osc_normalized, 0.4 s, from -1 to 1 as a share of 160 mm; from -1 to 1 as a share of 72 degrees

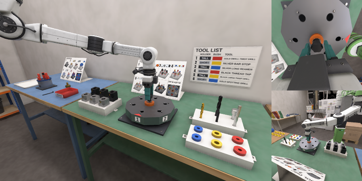R 521 -596 129, 0 0 -100, -99 12 0, 50. Base. Camera -125 -709 415, 90 26 -36, 27 -96 -4

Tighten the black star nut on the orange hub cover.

[0.001, -0.004, -0.003, 0.001, 0.001, 0.665, -0.06, 0.000, 0.000, 0.000]
